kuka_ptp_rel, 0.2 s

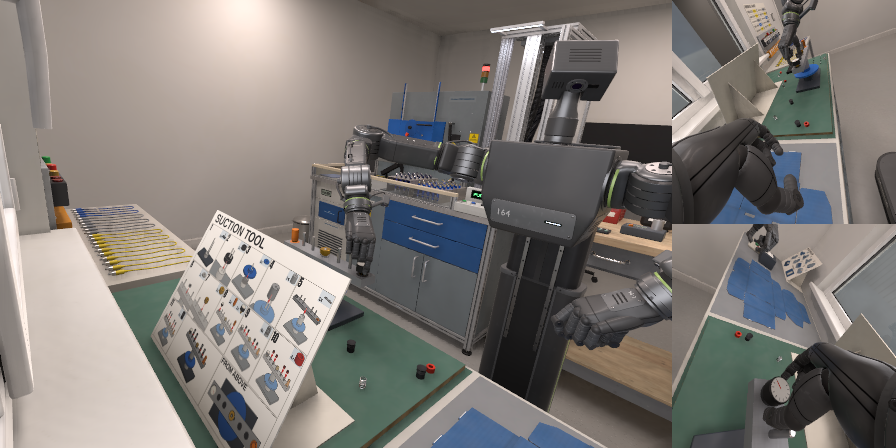R joints 106 60 -118 108 103 -39 -17, 502 -199 979, -1 -2 -100, 54 84 -2, 25, tips 13 14 104, 12 65 106, 6 37 62, -8 34 55, -18 33 50. L joints 67 71 -72 113 107 -57 -17, 440 211 982, -21 -15 -96, -57 82 0, 17, tips 14 -19 90, 14 -60 92, 5 -37 62, -8 -34 55, -18 -33 50. Torso joints 740. Base. Camera 1056 289 1273, -66 -70 -27, -74 67 8

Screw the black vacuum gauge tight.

R: PTP_REL {A1 -0.40, A2 -0.31, A3 0.50, A4 -0.86, A5 1.67, A6 -1.00, A7 -2.34}
R: GRIP(25.0)
L: PTP_REL {A1 0.00, A2 0.10, A3 0.01, A4 0.14, A5 -0.01, A6 0.04, A7 0.04}
L: GRIP(17.3)
